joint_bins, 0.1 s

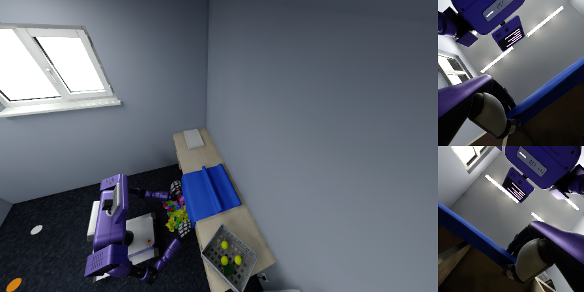R joints 43 18 -48 75 -144 -93 143, 804 -203 633, 77 -1 64, -64 0 77, 25, tips 27 56 218, 37 106 220, 7 107 219, -22 107 213, -48 111 191. L joints 33 16 -27 80 24 85 -22, 803 288 645, 78 0 63, 63 0 -78, 28, tips 26 -54 218, 37 -108 220, 7 -108 219, -22 -107 213, -48 -110 191. Torso joints 80. Camera 765 -797 2450, 31 64 -70, 93 -37 8

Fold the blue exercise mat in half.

127 128 128 129 128 128 128 23 128 129 128 128 126 128 128 127 128 128 127 128 128 127 128 127 128 128 129 128 128 128 30 128 127 128 128 129 128 128 129 128 128 129 128 128 130 128 128
